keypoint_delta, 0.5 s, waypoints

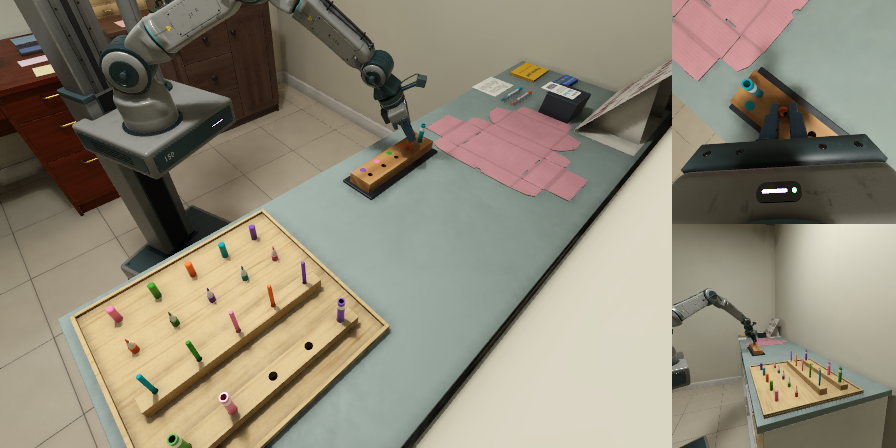R 229 569 880, 53 85 -2, -4 0 -100, 12. Camera 657, 1 73 68, 100 -2 0

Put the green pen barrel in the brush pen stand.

R501502501500500515498500483
